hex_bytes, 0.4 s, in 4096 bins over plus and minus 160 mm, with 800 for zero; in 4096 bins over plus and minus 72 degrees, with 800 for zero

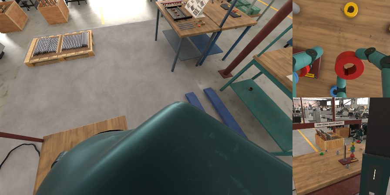R -396 724 -124, -22 96 -15, 6 17 98, 64, tips 0 -46 153, 33 19 153, -32 19 153. Base. Camera 919, 0 87 49, 100 0 0

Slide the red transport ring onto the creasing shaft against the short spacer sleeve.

6623845537B57D7746AAC800800800800800800800800800800800800
